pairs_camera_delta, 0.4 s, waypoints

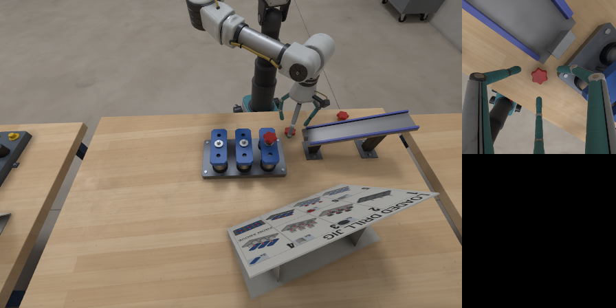R 234 -109 798, 3 55 84, -99 14 -5, 90, tips 0 -52 200, 45 26 200, -45 26 200. Base. Camera 679, -3 -54 -84

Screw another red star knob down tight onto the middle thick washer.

position x=-1 y=+12 z=+18 rotation rx=+0.0 ry=+0.1 rz=+0.1 grip=-18 thumb thumb_x=+0 thumb_y=+10 thumb_z=+0 index index_x=-9 index_y=-5 index_z=+0 middle middle_x=+9 middle_y=-5 middle_z=+0 | base forward=+0 left=+0 turn_left=+0.0
